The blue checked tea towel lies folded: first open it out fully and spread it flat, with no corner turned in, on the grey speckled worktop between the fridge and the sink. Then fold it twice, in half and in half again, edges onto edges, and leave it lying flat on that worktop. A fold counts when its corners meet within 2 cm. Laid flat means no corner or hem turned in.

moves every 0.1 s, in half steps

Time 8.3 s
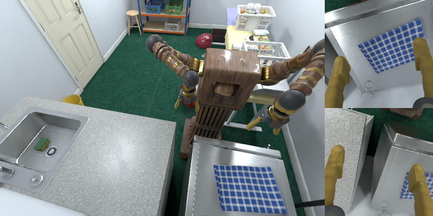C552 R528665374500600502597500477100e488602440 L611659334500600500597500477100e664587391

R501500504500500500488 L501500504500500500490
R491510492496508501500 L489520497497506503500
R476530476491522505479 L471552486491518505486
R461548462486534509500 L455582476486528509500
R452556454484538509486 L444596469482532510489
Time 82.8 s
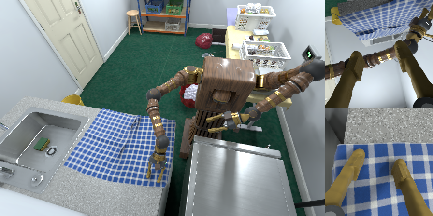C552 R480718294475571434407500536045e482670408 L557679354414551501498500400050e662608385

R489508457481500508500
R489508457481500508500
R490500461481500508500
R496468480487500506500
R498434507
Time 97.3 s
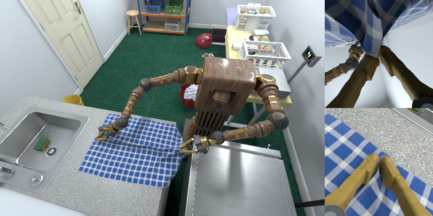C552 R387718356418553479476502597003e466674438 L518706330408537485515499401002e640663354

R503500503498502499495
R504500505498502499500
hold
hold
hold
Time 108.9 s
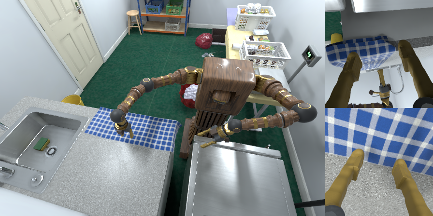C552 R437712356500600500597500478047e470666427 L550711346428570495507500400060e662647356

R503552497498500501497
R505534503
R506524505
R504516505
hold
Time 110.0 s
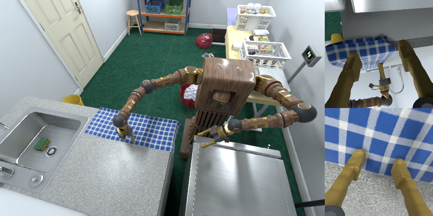C552 R437720355500600500597500478044e470668427 L550711346428570495507500400060e662647356

R518500505
R514500506 L500498506
hold
hold
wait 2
R506494505
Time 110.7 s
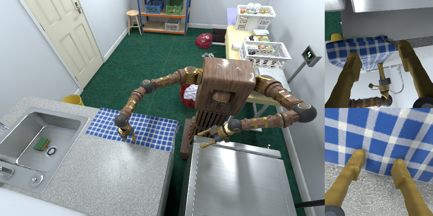C552 R439720355500600500597500478044e469669428 L550711346428570495507500400060e662647356

R510490505
R514490504
R516494504
R512506505
R508516506500500500492
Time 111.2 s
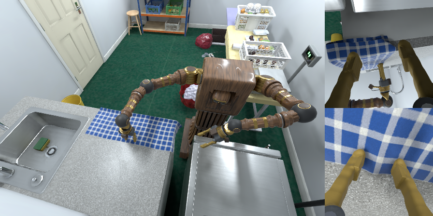C552 R441719355500600500597500478044e469669429 L550711346428570495507500400060e662647356

hold
R504508505500502500490
hold
R504508505502504499500
R502508506502504499490
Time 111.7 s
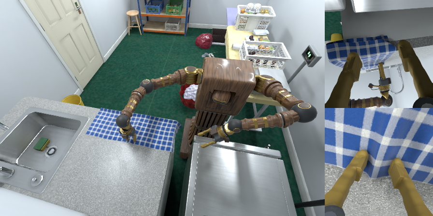C552 R441720355500600499597500476034e469669429 L550711346428570495507500400060e662647356

R502508506500504500490
R502508506500504500490
R502506506500504500490
R502506506500504500490
R502506506500504500492
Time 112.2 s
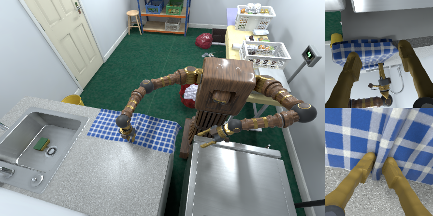C552 R441720355500600499597500474013e469669429 L550711346428570495507500400060e662647356

R502506506500504500494
R502504506
hold
hold
hold
R502470508
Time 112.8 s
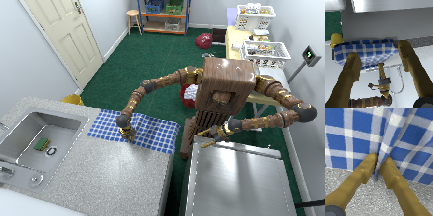C552 R441720355500600499596500472006e469669429 L550711346428570495507500400060e662647356

R504436511
R505406511
R509394514500502500500e524466455
R517384516497508503500e519464467
R525378521492516507500e510462486
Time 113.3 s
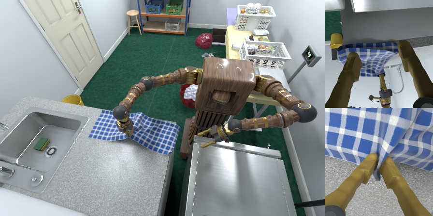C552 R442701356499600498595501470005e470663429 L550711346428570495507500400060e662647356

R533370525488520510500e510452497
R536366529486522510500e512438498
R537366526486522510500e518428499
R537366526486522509500e524420497
R538366528488522508500e532412494
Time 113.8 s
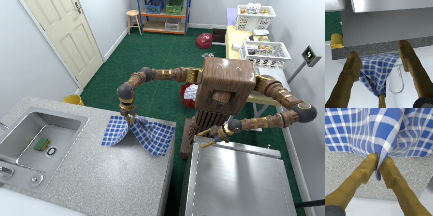C552 R449673361490599489589504455005e470651437 L550711346428570495507500400060e662647356

R540368528488522508500e537412493 L502494508499500502500
R560386519489528504500e541414490 L512464511498502515500
R581408511489534497500e544418486 L523428514499504530500
R597426504489538493500e549420483 L532400517498508540500
R603432502491540490500e552426478 L535390519499508544500
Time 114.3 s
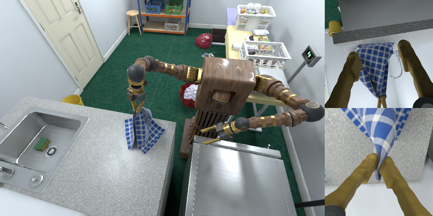C552 R464651363486598483576500435005e475634442 L554699347418557497504501400060e670647357

R605434501490540488500 L536390520498508547500
R605434501490540488500 L534388521498508547500
R605436501490540488500 L534388521498508549500
R604434499490540488500 L534388521498508549500
R604434499490540488500 L535386519498508547500
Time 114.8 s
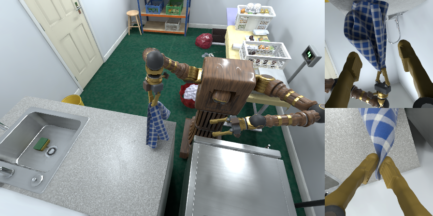C552 R486638362488597480554489416005e484622442 L561676350403526502498500400060e689654359

R604434499490538488500 L534392517499508544500
R604434499490538488500e563458451 L526422515499506532500
R599438501491536490500e562462450
R570458502493526492500e549476454
R537478503
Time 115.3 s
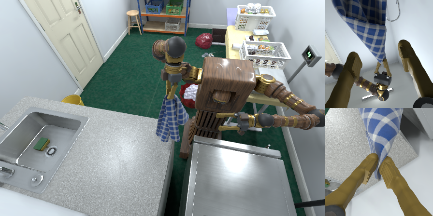C552 R505626361489597477531481407005e494613440 L566664351401509505495499400060e695666360

hold
R503498503499502498500
hold
hold
hold
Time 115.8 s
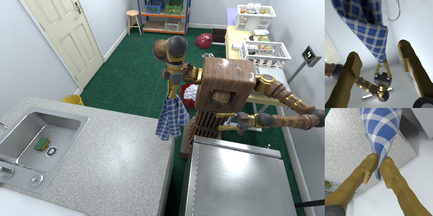C552 R505625361490597477529481406005e495612439 L565664351401509506494499400060e695666360

hold
hold
hold
hold
hold
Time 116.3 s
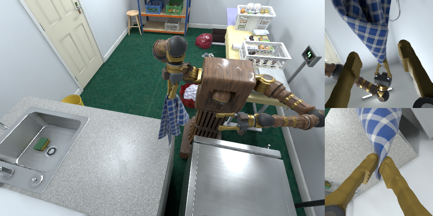C552 R505625361490597477529481406005e495612439 L565664351401509506494499400060e695666360

hold
R502498506
hold
hold
hold
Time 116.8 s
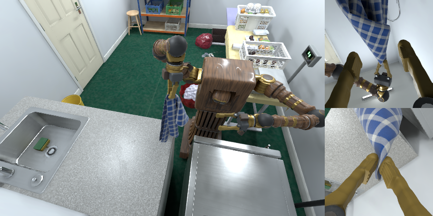C552 R505625361490597477529481406005e495612439 L565664351401509506494499400060e695666360

hold
hold
hold
hold
hold
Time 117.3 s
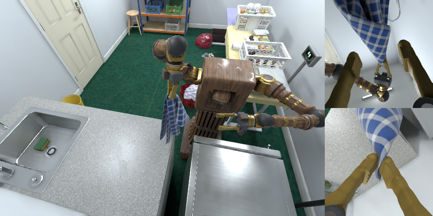C552 R505625361490597477529481406005e495612439 L565664351401509506494499400060e695666360

hold
hold
hold
hold
hold
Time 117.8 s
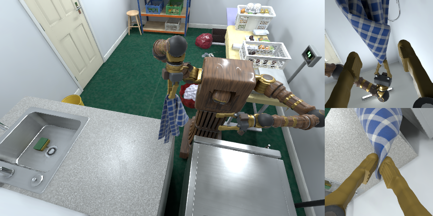C552 R505625361490597477529481406005e495612439 L565664351401509506494499400060e695666360

hold
hold
hold
hold
hold
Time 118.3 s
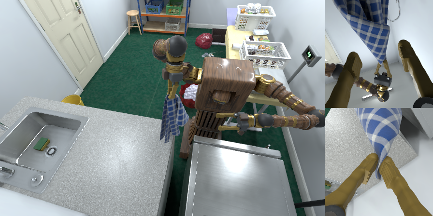C552 R505625361490597477529481406005e495612439 L565664351401509506494499400060e695666360

hold
hold
hold
hold
hold
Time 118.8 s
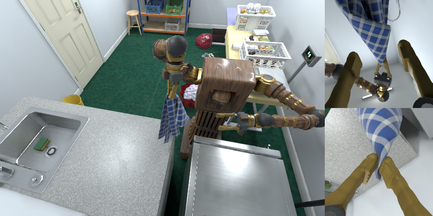C552 R505625361490597477529481406005e495612439 L565664351401509506494499400060e695666360

hold
hold
hold
hold
hold
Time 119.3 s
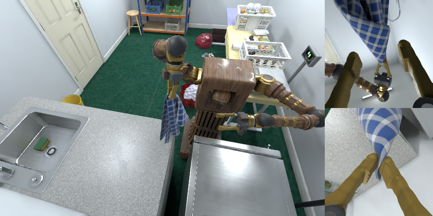C552 R505625361490597477529481406005e495612439 L565664351401509506494499400060e695666360

hold
hold
hold
hold
hold
hold
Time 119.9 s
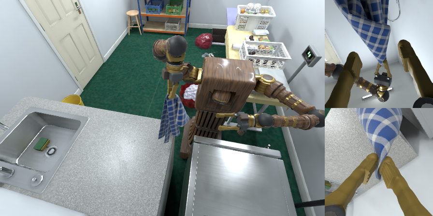C552 R505625361490597477529481406005e495612439 L565664351401509506494499400060e695666360

hold
hold
hold
hold
hold
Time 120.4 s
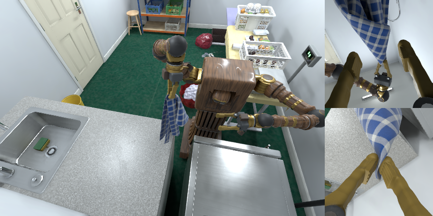C552 R505625361490597477529481406005e495612439 L565664351401509506494499400060e695666360

hold
hold
hold
hold
hold
hold
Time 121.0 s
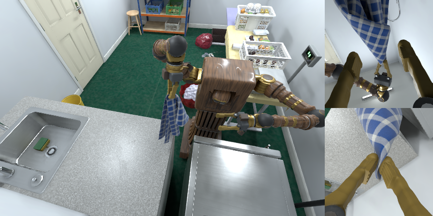C552 R505625361490597477529481406005e495612439 L565664351401509506494499400060e695666360

hold
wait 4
R501500504500498500500
R501500504501486504500
R501500504502474508500
R502498506503464510500
